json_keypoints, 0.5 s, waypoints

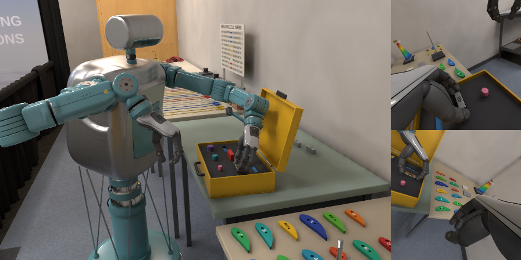R 425 -337 982, 0 0 -100, 100 -1 0, 16, tips 15 31 125, 22 62 126, 4 62 125. L 561 -116 880, -34 -24 -91, -54 84 -2, 44, tips 15 -16 125, 21 -75 125, 4 -74 125. Base. Camera 838 -1060 1347, -39 86 -33, 92 40 -5
{"right": {"points": [424.7, -337.2, 1101.6, 406.7, -336.8, 981.6, 442.7, -337.1, 981.6], "thumb": [15.3, 31.3, 124.5], "index": [21.6, 62.2, 125.7], "middle": [4.4, 62.4, 125.2]}, "left": {"points": [601.6, -87.9, 989.6, 543.7, -89.4, 879.8, 577.9, -143.1, 881.0], "thumb": [14.7, -15.9, 124.5], "index": [20.9, -74.7, 125.4], "middle": [4.2, -74.5, 124.5]}, "base": [0.0, 0.0, 0.000]}

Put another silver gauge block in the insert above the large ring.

{"right": {"points": [424.4, -337.4, 1101.7, 406.6, -336.9, 981.7, 442.3, -337.2, 981.8], "thumb": [14.6, 31.6, 124.5], "index": [21.6, 62.1, 125.8], "middle": [4.4, 62.3, 125.2]}, "left": {"points": [599.5, -84.4, 1018.9, 541.1, -84.1, 909.0, 576.3, -139.5, 909.7], "thumb": [14.7, -16.4, 124.6], "index": [20.9, -76.2, 125.4], "middle": [4.0, -76.9, 124.7]}, "base": [0.1, -0.1, 0.000]}
